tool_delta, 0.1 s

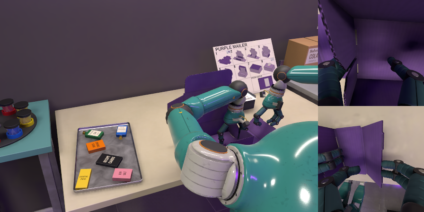R 454 654 1015, -17 98 -7, 92 18 36, 42, tips 0 -31 130, 12 29 128, -12 28 129. L 304 694 972, 1 100 1, -93 1 -38, 75, tips 0 48 146, 12 -45 146, -12 -45 147. Base. Camera 713, 0 48 88, 100 1 0

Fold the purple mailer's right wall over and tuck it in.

R502506496501499499495t500499500i500495501m500494499 L500501513499501499503t500498500i500495501m500495501 B500500500
